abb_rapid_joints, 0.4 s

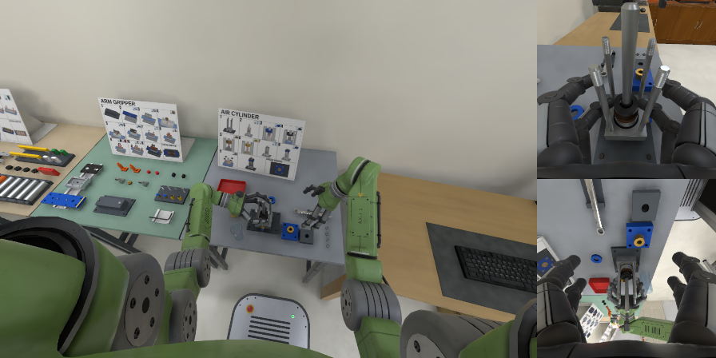R joints -1 -23 69 67 150 142 -46, 456 -91 179, 0 41 -91, -100 0 0, 119, tips 18 -68 146, 18 68 147, -18 68 147, -18 -68 147. L joints 17 -4 35 48 112 -128 28, 459 81 97, 0 -94 -34, -100 0 0, 74, tips 18 45 147, 18 -45 146, -18 -24 147, -18 24 147. Torso joints 809. Base. Camera 105 11 826, 58 8 -81, 14 -99 0
T_ROB_R: MoveAbsJ [-0.6,-23.3,68.6,66.9,150.1,142.0,-45.6], vmax, fine, tool0;
T_ROB_R: g_MoveTo 119.5;
T_ROB_R: Set_thumb [18.1,-67.7,146.2];
T_ROB_R: Set_index [18.4,67.8,146.9];
T_ROB_R: Set_middle [-18.4,67.9,146.5];
T_ROB_R: Set_ring [-18.4,-68.1,146.6];
T_ROB_L: MoveAbsJ [17.4,-4.1,34.6,48.0,111.8,-127.6,28.3], vmax, fine, tool0;
T_ROB_L: g_MoveTo 73.5;
T_ROB_L: Set_thumb [18.4,44.7,146.6];
T_ROB_L: Set_index [18.4,-44.9,146.5];
T_ROB_L: Set_middle [-18.4,-24.2,147.1];
T_ROB_L: Set_ring [-18.4,23.5,147.0];
Set_torso [808.8];
Set_base [0.0,0.0,0.0];

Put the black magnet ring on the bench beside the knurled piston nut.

T_ROB_R: Set_thumb [18.0,-67.7,146.2];
T_ROB_R: Set_index [18.4,67.4,146.9];
T_ROB_R: Set_middle [-18.4,67.4,147.3];
T_ROB_R: Set_ring [-18.4,-67.4,147.1];
T_ROB_L: MoveAbsJ [17.5,-7.2,38.9,50.4,114.1,-130.1,33.2], vmax, fine, tool0;
T_ROB_L: Set_thumb [18.4,44.8,146.6];
T_ROB_L: Set_index [18.4,-45.4,146.4];
T_ROB_L: Set_middle [-18.4,-13.5,144.2];
T_ROB_L: Set_ring [-18.4,13.4,144.2];
Set_base [0.0,0.1,0.0];
